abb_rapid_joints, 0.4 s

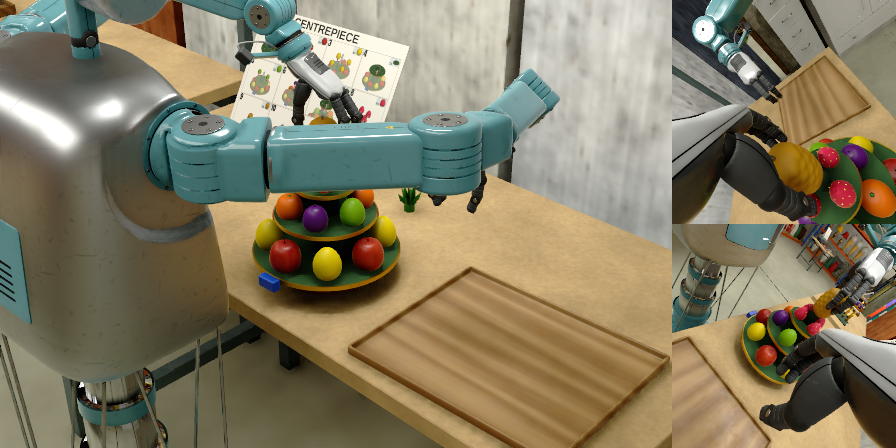R joints 97 53 -100 70 132 -82 -90, 483 -310 1083, -1 0 -100, -21 98 0, 42, tips 15 18 124, 21 75 126, 4 75 125. L joints 108 18 -103 95 104 -44 -1, 442 -55 1138, 1 1 -100, -25 97 1, 76, tips 15 -1 125, 21 -92 126, 4 -92 125. Torso joints 402. Base. Camera -697 -1177 1897, 62 60 -51, 69 -73 -2
T_ROB_R: MoveAbsJ [96.6,52.9,-100.2,70.4,131.8,-81.7,-89.8], vmax, fine, tool0;
T_ROB_R: g_MoveTo 41.9;
T_ROB_R: Set_thumb [14.8,18.1,124.4];
T_ROB_R: Set_index [21.4,75.0,125.7];
T_ROB_R: Set_middle [4.1,75.1,125.0];
T_ROB_L: MoveAbsJ [108.4,18.0,-102.7,95.3,103.8,-44.3,-1.4], vmax, fine, tool0;
T_ROB_L: g_MoveTo 75.9;
T_ROB_L: Set_thumb [15.3,-1.4,124.7];
T_ROB_L: Set_index [20.7,-92.3,125.6];
T_ROB_L: Set_middle [3.8,-92.2,125.1];
Set_torso [402.4];
Set_base [0.0,0.0,0.0];

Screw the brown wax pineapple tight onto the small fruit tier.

T_ROB_R: MoveAbsJ [96.1,52.7,-100.3,70.3,131.8,-81.4,-90.1], vmax, fine, tool0;
T_ROB_R: g_MoveTo 42.2;
T_ROB_R: Set_thumb [15.0,17.4,124.4];
T_ROB_R: Set_index [21.4,75.1,125.6];
T_ROB_L: MoveAbsJ [116.8,13.5,-109.9,106.0,74.1,-49.7,64.6], vmax, fine, tool0;
T_ROB_L: g_MoveTo 76.1;
T_ROB_L: Set_thumb [15.4,-0.5,124.9];
T_ROB_L: Set_index [20.7,-92.5,125.6];
T_ROB_L: Set_middle [3.8,-92.3,125.1];
Set_torso [405.7];
Set_base [0.0,0.1,0.0];
